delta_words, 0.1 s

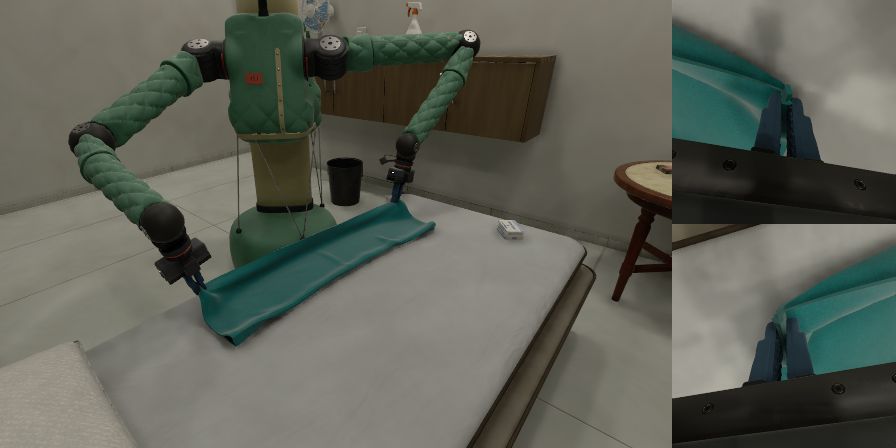R -355 547 768, 14 97 20, 68 -24 69, 7. L 218 548 1326, -19 97 -14, 70 23 67, 7. Camera 614, -1 44 90, 100 2 0

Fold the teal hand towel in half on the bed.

R right 13 up 19 near 11 tipaway 1 close 1 L right 11 up 19 near 11 tipleft 1 close 3
